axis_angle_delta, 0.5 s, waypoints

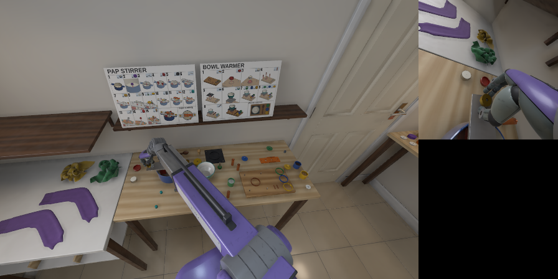R 732 209 110, -1 -2 -100, 71 70 -2, 31, tips 15 24 122, 24 70 123, 7 70 123, -9 31 78, -18 32 70. Base. Camera 31 136 892, 66 -31 -69, -43 -90 0

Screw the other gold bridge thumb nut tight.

position: 0.1 0.0 0.0; rotation: 0.03 0.01 1.00 42.1; gripper: 3.1; thumb: 0.0 0.0 0.0; index: 0.0 0.1 0.0; middle: 0.0 0.0 0.0; ring: 0.0 0.0 -0.1; little: 0.1 0.0 0.0
base: 0.0 0.0 0.0
